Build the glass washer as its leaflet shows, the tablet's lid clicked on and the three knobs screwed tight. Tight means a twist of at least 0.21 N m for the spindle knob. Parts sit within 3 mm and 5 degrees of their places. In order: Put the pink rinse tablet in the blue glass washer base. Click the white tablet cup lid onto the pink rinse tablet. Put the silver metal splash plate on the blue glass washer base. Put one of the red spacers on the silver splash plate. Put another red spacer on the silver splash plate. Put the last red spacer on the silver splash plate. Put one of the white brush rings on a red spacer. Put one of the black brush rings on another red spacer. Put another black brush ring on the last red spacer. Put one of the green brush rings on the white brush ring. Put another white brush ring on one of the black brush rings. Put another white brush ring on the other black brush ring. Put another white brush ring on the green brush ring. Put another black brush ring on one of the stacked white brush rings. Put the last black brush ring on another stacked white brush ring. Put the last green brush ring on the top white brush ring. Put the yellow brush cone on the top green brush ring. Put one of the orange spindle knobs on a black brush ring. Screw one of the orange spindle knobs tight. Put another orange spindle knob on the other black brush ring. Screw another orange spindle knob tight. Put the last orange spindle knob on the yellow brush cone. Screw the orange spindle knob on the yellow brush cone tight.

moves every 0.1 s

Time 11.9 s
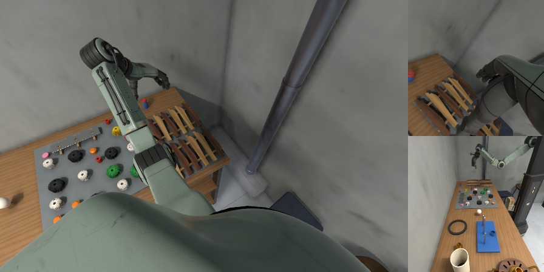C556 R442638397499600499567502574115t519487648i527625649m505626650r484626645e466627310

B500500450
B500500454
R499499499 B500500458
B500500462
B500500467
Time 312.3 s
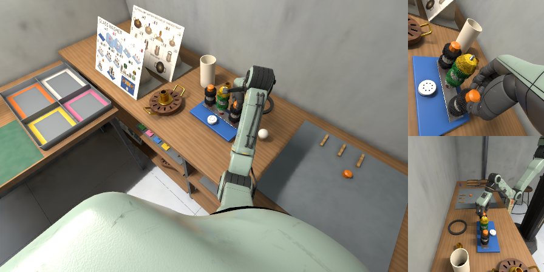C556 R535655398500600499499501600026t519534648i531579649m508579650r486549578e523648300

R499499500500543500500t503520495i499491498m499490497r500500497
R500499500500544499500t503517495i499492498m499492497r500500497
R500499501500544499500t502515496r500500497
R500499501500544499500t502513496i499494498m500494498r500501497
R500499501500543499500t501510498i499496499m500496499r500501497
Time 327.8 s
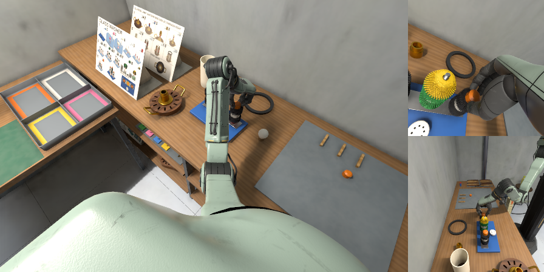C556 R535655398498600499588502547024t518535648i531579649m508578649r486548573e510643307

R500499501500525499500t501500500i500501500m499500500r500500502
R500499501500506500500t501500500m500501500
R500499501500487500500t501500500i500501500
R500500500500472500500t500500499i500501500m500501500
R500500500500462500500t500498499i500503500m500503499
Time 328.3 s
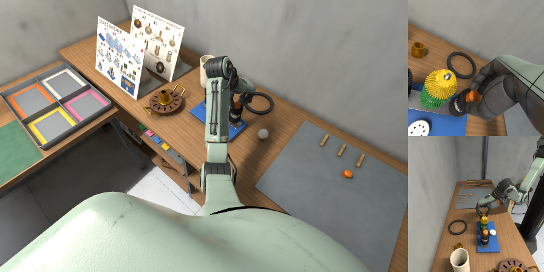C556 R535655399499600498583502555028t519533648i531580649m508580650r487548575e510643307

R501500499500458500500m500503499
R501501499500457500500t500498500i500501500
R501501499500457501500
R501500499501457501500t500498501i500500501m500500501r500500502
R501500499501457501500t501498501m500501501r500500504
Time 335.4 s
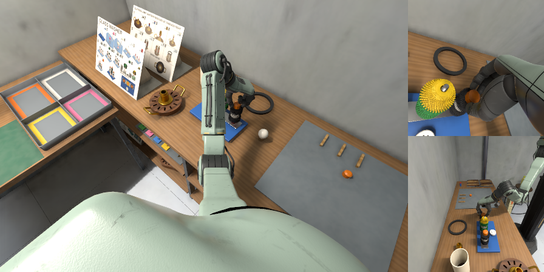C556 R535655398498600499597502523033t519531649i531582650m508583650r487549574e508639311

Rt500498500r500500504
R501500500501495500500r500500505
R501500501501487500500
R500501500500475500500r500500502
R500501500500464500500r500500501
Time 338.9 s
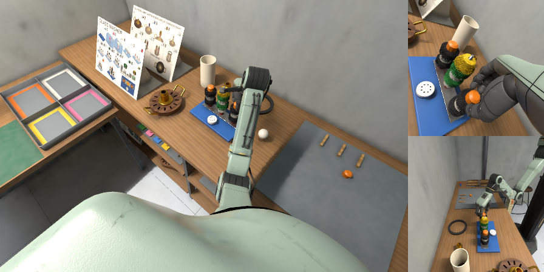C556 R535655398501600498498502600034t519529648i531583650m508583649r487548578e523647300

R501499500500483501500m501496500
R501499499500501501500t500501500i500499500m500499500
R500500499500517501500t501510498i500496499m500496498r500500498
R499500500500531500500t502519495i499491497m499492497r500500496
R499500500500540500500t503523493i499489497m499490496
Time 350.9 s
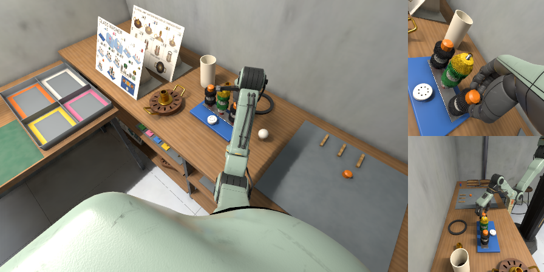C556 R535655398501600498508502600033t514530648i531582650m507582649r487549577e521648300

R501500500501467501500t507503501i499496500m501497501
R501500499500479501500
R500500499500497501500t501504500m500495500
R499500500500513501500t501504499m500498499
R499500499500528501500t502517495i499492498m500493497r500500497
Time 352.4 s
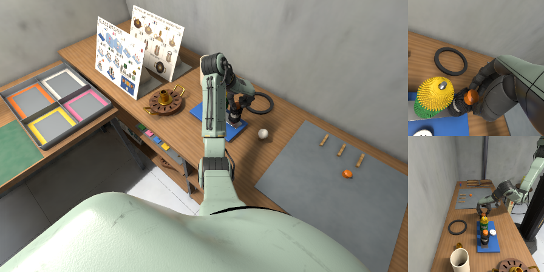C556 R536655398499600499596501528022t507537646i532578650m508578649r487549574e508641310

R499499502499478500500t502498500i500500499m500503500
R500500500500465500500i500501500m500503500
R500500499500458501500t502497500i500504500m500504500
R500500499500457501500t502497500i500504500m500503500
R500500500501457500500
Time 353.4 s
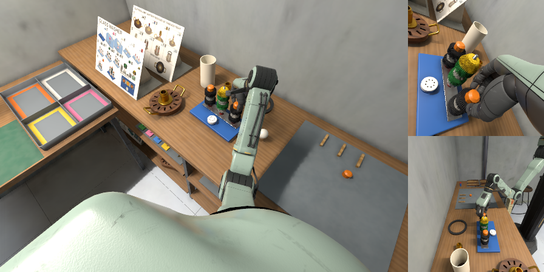C556 R535655398502600499486501599031t518531649i531582650m508581650r487548580e525647300

R500500500500497501500t501505500i500494500m500495500
R500500499500514501500t501504499i500497499m500497499
R499500499500528501500t502512497i499494499m500495498r500500497
R499500500500538500500t503518495i498492498m500492497r500500496
R499500500500542500500i498491497
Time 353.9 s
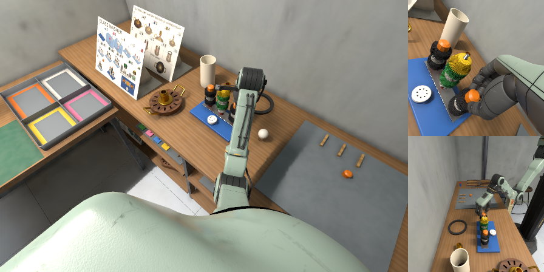C556 R535655398500600498529502596023t515536648i531578650m508577650r487548577e520649299

R499500501500544500500r500500496
R499500501500544499500t508512497i499493498
R499499501499543499500t511511498i499495499m499495498r500500497
R498499501499543499500t513510498m500497499r500501497
R497499503500538499500t506504499i499497499m500501500r500500499
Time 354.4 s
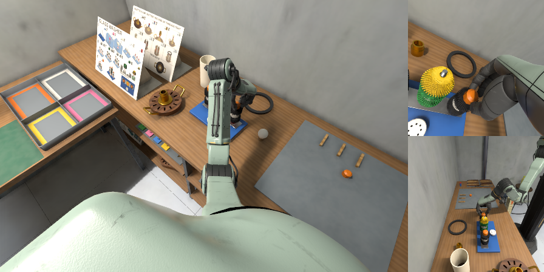C556 R536655398498600499590502543019t512537647i531578650m508573648r487549572e510644306

R497499504500528499500t499500500i500499500m501502501r500500501
R498498504500517499500t500499500i500501500m500502501
Rt502499501m500502501
R499499502499502500500t502499500i500501500m500502500r500500501
Rt502499500i500502500
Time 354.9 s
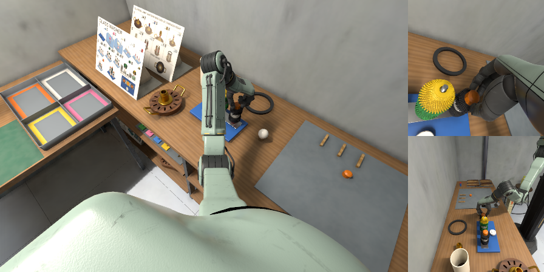C556 R536655398499600499597502523025t511534648i531579650m508577650r487549574e508640311

Rt502495500i500505500m500505500
Rt506494501m500507500r500500503
Rt507495501m500507500r500500504
R500500499500498500500t506498501i499500500m500503500r500500504
R500501499500492500500r500500503
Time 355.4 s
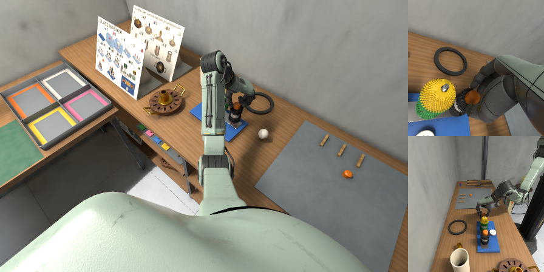C556 R536655398499600499597502526037t518528649i530584650m508585650r487548578e508640311

R500501500500484500500m500499500
R500501500500472500500
R500500500501461500500t501500500i501500500
R501500499501457500500
R501499498500457501500
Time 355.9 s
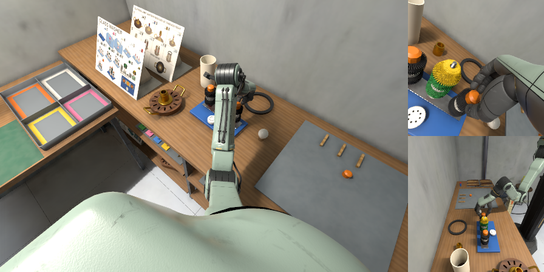C556 R535655398500600498568501573036t519528649i531583650m508584650r487548579e513647302

R501500499500457501500
R501500500501457501500
R500500500501458501500t500501500
R500499499501466501500t500505500i500496500m500496500
R501499499500478501500
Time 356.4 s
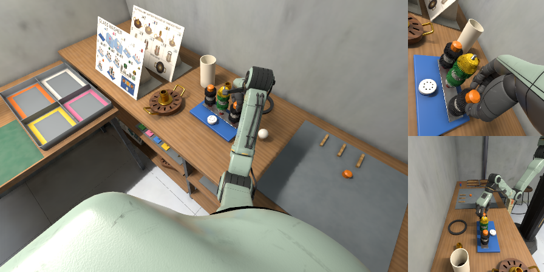C556 R535655398501600499493501600032t520531649i531581650m508582650r487548579e523648300

R501499500500493501500t500505500i500496500m500495500
R500499500500507501500t500501500i499500500m500499500
R499500500500522501500t501511497i499495498m500496498r500500499
R499500500500535500500t502519495i499491498m500493497r500500496
R499500500500541499500t502521493i499490497m499491496
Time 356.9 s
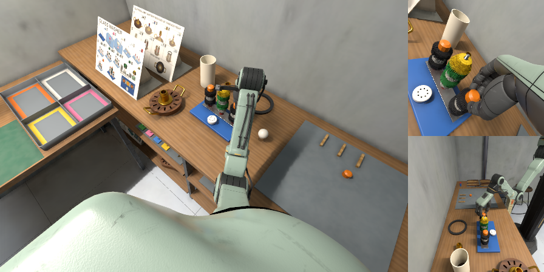C556 R535655398500600498520502598024t518536648i531578649m508579649r487548578e521649299

R499500501500543499500t505523492i498489497m499490496r500500496
R500500501500543499500t508524492m499489496r500500497
R501500501500544499500t512526491i497487496m500486495r500500497
R500500501499545499500t515524492m500488496r500501497
R499499502500540500500t510515496i498493498m500495498r500500499
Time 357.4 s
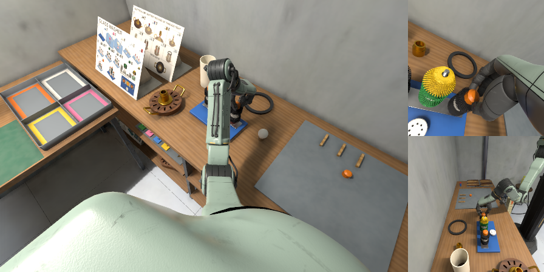C556 R536656398498600499590502544017t509539646i531577649m508574647r487549572e510645306

R498498502500529499500t503501500i500498499m500502500r500500501
R497498503499517499500t502498501i500501500m500505501r500499502
R498498503499508499500t503497501m500506501
R499499502t503498501i500501500r500500501
Rt502499500m500503500
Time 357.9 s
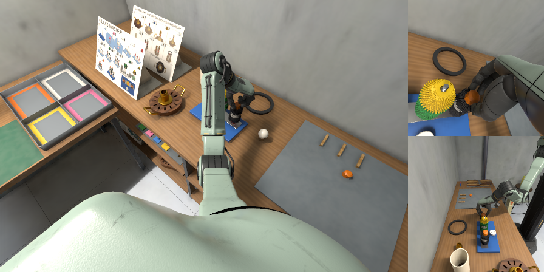C556 R536655398499600499597501523024t509536647i531579649m508579648r487548574e508640311

Rt502497500i500503500m500503501
Rt502497500
Rt501497500m500501500
R500493500t502497500r500500501
R501481499t505498501m500500501r500500503
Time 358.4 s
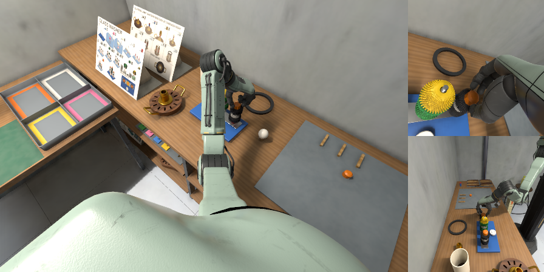C556 R536654398499600499597501523030t511532647i531582649m508581648r487549574e508639312

R510479496500497501500t506497501i500502500m500502501r500500504
R523487491500493501500t506497501m500502501r500500504
R537497485500490500500t504497501i499502501m500503501
R547502481500488500500
R549506479500488500500i500502500m500502500r500500501
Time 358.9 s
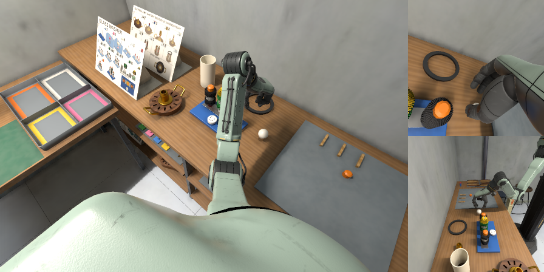C556 R553649391499600499592502539038t519527648i531584650m508585650r487548579e516642308

R546508479500489500500i500501500m500500499
R544509478500490500500t501499500i500501500m500501500
R543509475501491500500
R543509473501491500500i500501500m500502500
R544510474500492500500m500501500
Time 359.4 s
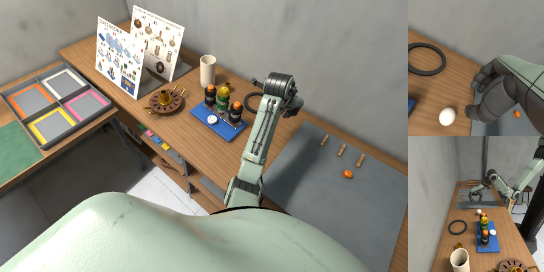C556 R578654378499600499583502556040t520526649i531586650m508586650r487548580e529649295

R543511474500493500500t500499500
R542511472500494499500
R542510472500494499500m500501500
R544511472500494500500
R544512471500495500500t500499500i500501500
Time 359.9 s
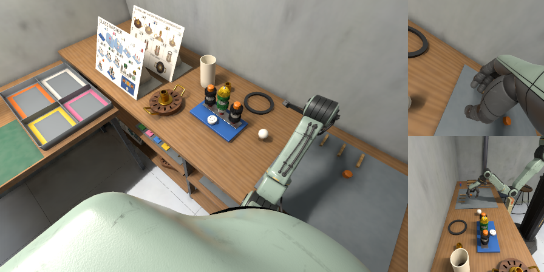C556 R600659365499600498576502565042t520526649i531586650m508587650r487548580e540652284

R543512469500495500500
R541512470500494500500
R541512473500494500500
R542512474501494499500
R542512474501493499500
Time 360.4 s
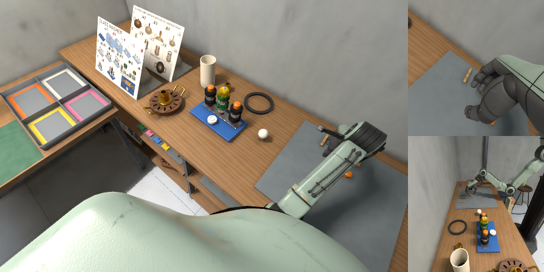C556 R626667347499600499566502575043t519525648i531587650m508587650r487548580e550652275

R542512472500493500500
R542511472500493500500
R542510472500493499500
R541510472500493499500
R536509476500494499500
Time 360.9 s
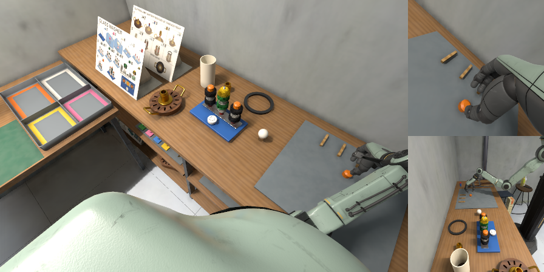C556 R649673332499600498555502583043t519525648i531587650m508587650r487548580e564647269

R528508482500495500500
R517505489
R506502496
R500500500500500499500
hold
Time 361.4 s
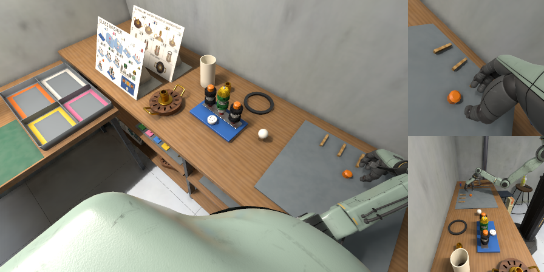C556 R656675328499600498552502585043t519525648i531587650m508587650r487548580e570643267

hold
R495507503
R486517507
R481523508t500501500i500499500m500499500
R484525507t500507499i500497499m500497499r500500499
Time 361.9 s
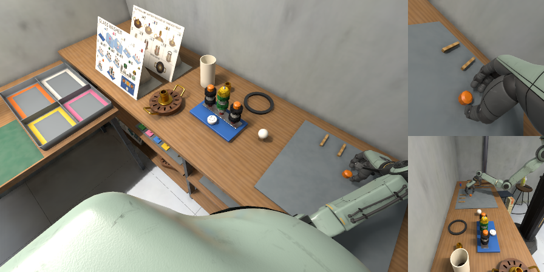C556 R651682330499600498552502585043t519525648i531587650m508587650r487548580e565647267

R490520504t500501500i500498500m500498500r500500501
R496510501t500503500i500496500m500496500r500500501
R500503500t500502501m500496501r500500501
Ri500495500m500495500
Rt500504500i500495500m500495500r500500499
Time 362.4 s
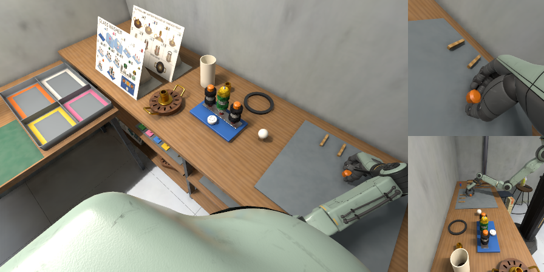C556 R648687332499600498552502585032t520530649i531581650m508581650r487548580e562649267

Rt500505500i500495500m500495500
Rt500505500i500495500m500495500
Rt500505500i500495500m500495500
Rt500500499i500495500m500500499
R499492500t500507498i499498499m500497498
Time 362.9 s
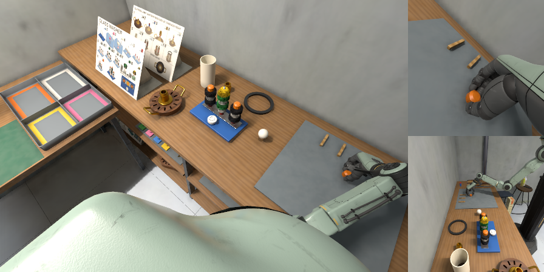C556 R648687332499600498552502585025t520532649i531575650m508577650r487548580e562649266

R498479500t501515496i499496498m500494497r500500497
R490471505500497499500t502522494i499493497m500491497r500500496
R477472513500493500500
R467475520500491501500t502518495i498491498m499490497r500500497
R463476524500489501500r500500497
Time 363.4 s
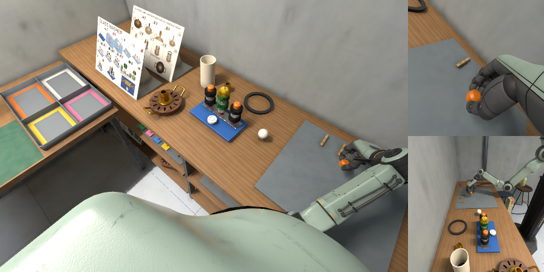C556 R637672338500600498542501591022t520535648i531576650m508577650r487548575e561649269

R461477526500489500500r500500497
R459477527500489500500t501518495i499491497r500501497
R459477528500488501500r500501497
R460478530500488501500
R461478530500488501500r500501497
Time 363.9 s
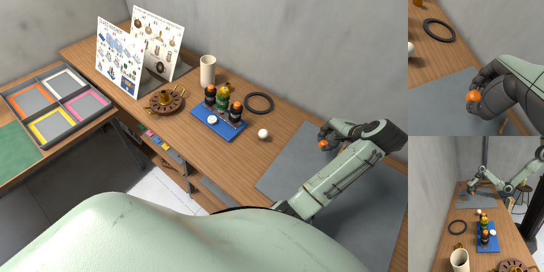C556 R614660353501600499522501598022t520535648i531576650m507576650r487549570e556649276

R461478528500488501500
R459479527500488501500
R456481527500488501500r500502499
R456481527500489501500
R457482527500489501500
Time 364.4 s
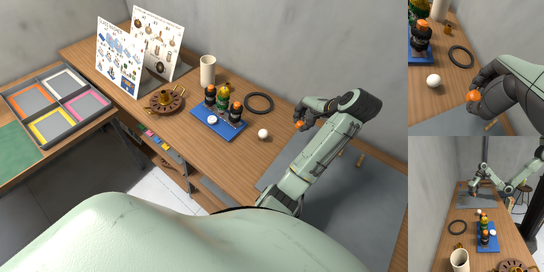C556 R593649366501600498502502600022t520535648i531576650m507576650r487552568e552646287

R459481526500488501500
R459480525500488501500
R458481525500489501500
R456482527500489501500
R456485528500488500500
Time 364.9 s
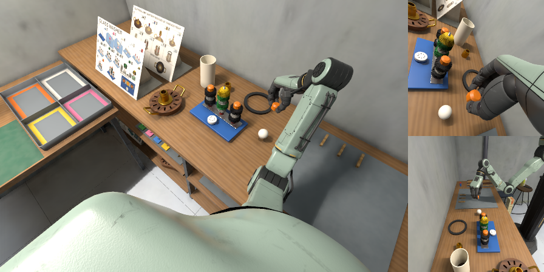C556 R566638382501600498477502597022t520535648i531576650m507576650r487552568e547640300

R457488528501488500500
R457492528501488501500
R457494529500488501500
R456496529500488500500
R456497528501487500500
